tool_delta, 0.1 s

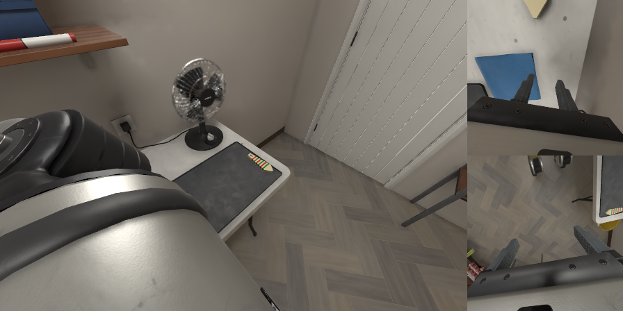R 338 134 56, 0 100 0, -66 0 75, 110. L -521 514 428, 0 100 0, -49 0 87, 44. Base. Head 49 46. Camera 1335, 0 72 70, 100 0 0

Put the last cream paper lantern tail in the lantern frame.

R500500500 L497496500500500501500 B500500500 E500500
